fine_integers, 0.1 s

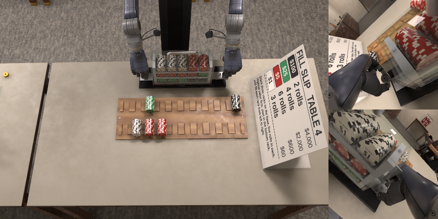R 275 -141 34, 0 0 -100, 97 22 0, 12, tips 15 28 124, 15 65 125, 7 45 62, -10 43 56, -22 41 51. L 290 225 60, 0 0 -100, -100 0 0, 13, tips 15 -27 124, 15 -66 125, 6 -45 63, -11 -43 56, -22 -41 51. Base. Camera 1061 -5 1303, -43 -3 -90, -1 100 -3
27512,-14116,3411,-19542,-24559,-35,1203,1504,2766,12419,1503,6469,12476,679,4469,6231,-1035,4303,5612,-2176,4149,5102,28955,22507,5971,-22212,22196,11,1331,1526,-2692,12404,1547,-6578,12506,640,-4466,6266,-1051,-4304,5579,-2191,-4146,5102,0,0,0

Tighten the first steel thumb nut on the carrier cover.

27617,-14262,3510,-19965,-24227,-30,19,2070,6138,11022,2088,3500,11116,679,4473,6225,-1073,4262,5564,-2102,4058,5164,28964,22489,5991,-22211,22196,16,0,1690,-4060,12025,1727,-5202,12116,641,-4471,6261,-1075,-4340,5550,-2126,-4079,5114,-21,-4,-1
